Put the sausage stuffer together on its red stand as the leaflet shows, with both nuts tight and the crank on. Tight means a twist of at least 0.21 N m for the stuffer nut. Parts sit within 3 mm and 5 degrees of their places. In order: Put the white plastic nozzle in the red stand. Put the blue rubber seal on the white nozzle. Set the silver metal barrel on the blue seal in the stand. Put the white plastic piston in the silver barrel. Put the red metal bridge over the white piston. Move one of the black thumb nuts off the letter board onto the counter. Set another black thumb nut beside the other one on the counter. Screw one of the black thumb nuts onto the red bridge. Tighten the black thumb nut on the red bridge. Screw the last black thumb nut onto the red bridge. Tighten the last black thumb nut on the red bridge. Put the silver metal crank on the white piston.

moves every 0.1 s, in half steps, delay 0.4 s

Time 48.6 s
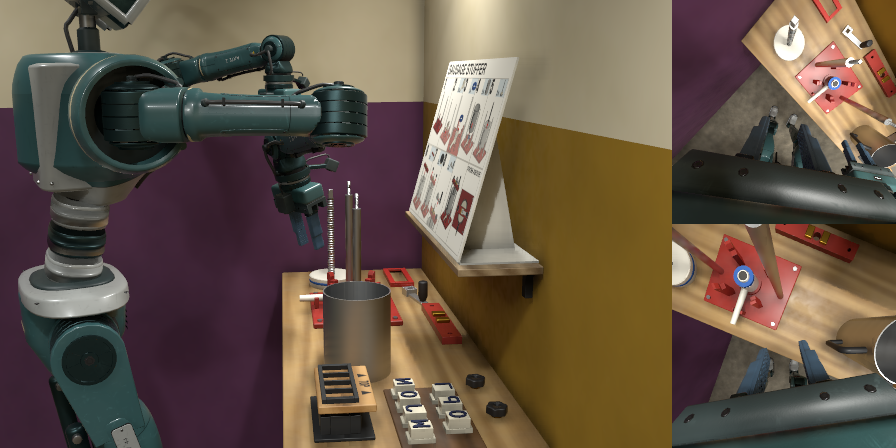C511 R489585608519597514566498425041e501515531 L470542678501600500561499421040e403501709

R511498432490478511500
R513508428489480509500
R515516427489482507496
R518524432492484506500
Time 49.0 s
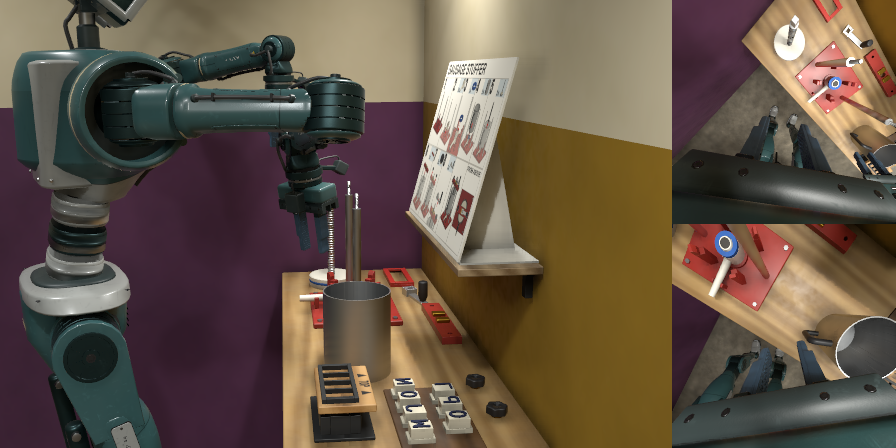C511 R491584593508599509578499438036e498513516 L470542678501600500561499421040e403501709

R517526442492488504500e483502461
R512522458493492502500
R506514475495494503500
R502506488
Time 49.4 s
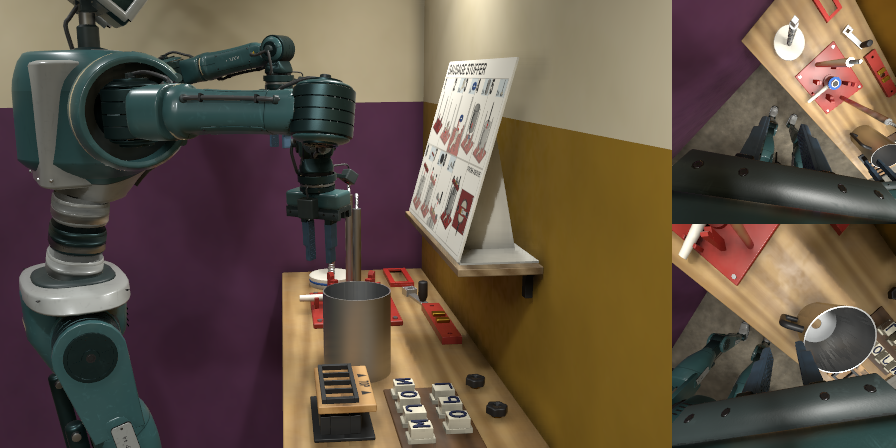C511 R494586580502600503585500448032e495513506 L470542678501600500561499421040e403501709

R501502496500498500503
hold
R500500500500500500495
hold
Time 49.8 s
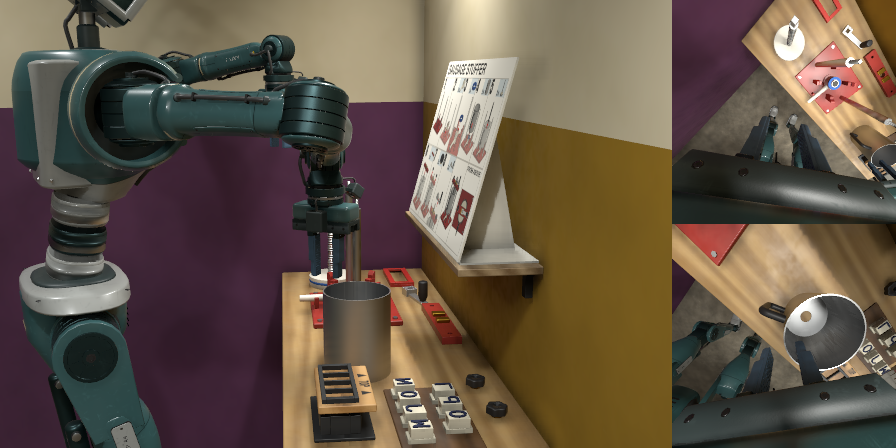C511 R496590572500600499588500453032e492514500 L470542678501600500561499421040e403501709

hold
hold
R500506500500500500496
R500514500500500500492
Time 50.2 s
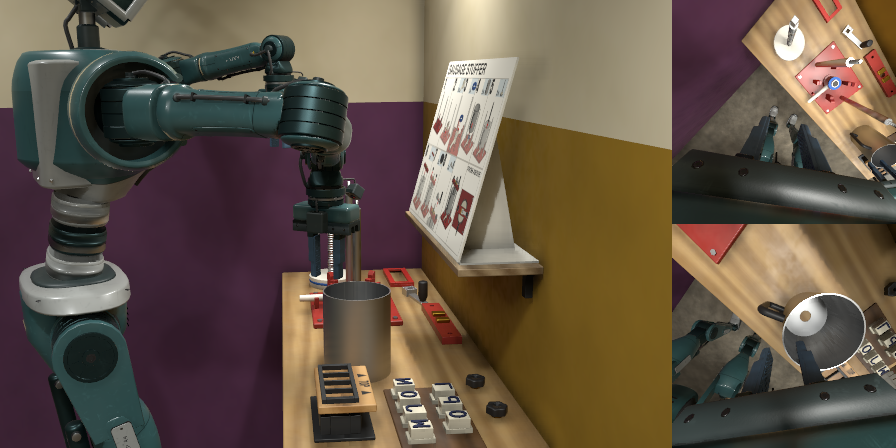C511 R496590571500600500589500454030e492514500 L470542678501600500561499421040e403501709

R499522502
R501530503500500500496
R502536501
R502538501
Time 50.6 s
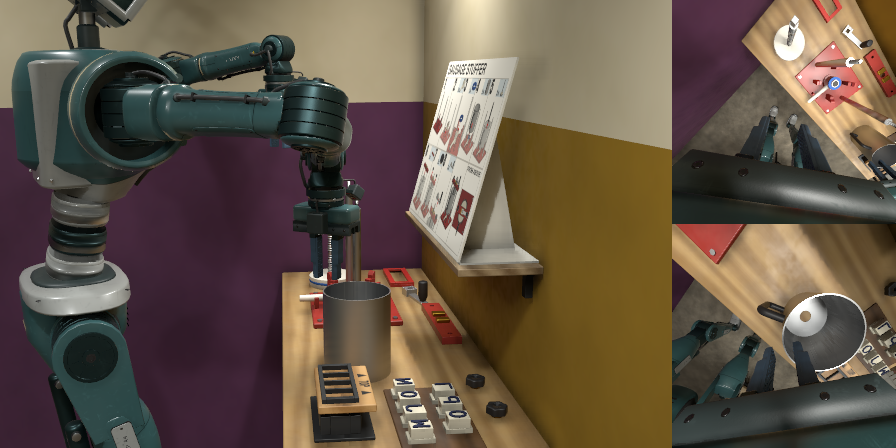C511 R496592571500600500589500454022e492515500 L470542678501600500561499421040e403501709

R500536500
R498532499
R498524499
R498516499500500500503
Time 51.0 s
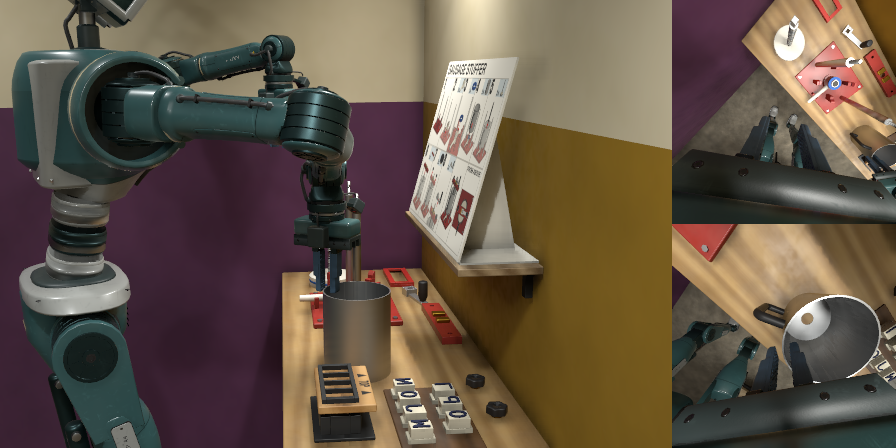C511 R496598572500600499589500454018e493517501 L470542678501600500561499421040e403501709

R500508500
R500502500500502500496
hold
R500500500500500500500
